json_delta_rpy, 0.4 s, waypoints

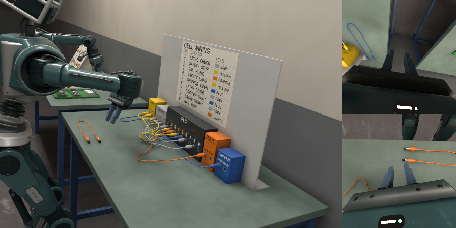R 336 -147 111, -47 -14 -87, -28 96 0, 28. L 434 379 195, 32 -1 -95, 1 100 0, 28. Base. Camera -95 -1411 572, 48 83 -29, 88 -47 11

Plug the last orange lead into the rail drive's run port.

{"right": {"position": {"x": -37.4, "y": 35.6, "z": -4.7}, "rotation": {"roll": -0.3, "pitch": 0.3, "yaw": 31.2}}, "left": {"position": {"x": 0.2, "y": 0.1, "z": 0.1}, "rotation": {"roll": 0.2, "pitch": -0.1, "yaw": 0.3}}, "base": {"forward": -0.2, "left": -0.1, "turn_left": 0.0}}
